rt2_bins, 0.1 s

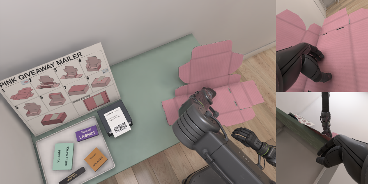R 310 -30 701, 74 41 -53, 46 26 85, 4, tips 12 31 104, 18 48 105, 3 48 105, -10 49 102, -24 51 92. L 498 37 795, -4 -3 -100, -41 91 -1, 46, tips 13 -10 104, 18 -68 105, 3 -68 105, -11 -68 102, -23 -71 91. Base. Camera 296 489 1738, 38 -17 -91, -43 -90 0

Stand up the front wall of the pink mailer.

0 135 130 134 128 128 128 236 128 128 128 128 128 128 128 128 128 128 128 128 128 128 128 128 128 128 128 128 128 114 127 127 128 128 128 128 128 128 128 128 128 128 128 128 128 128 128 128
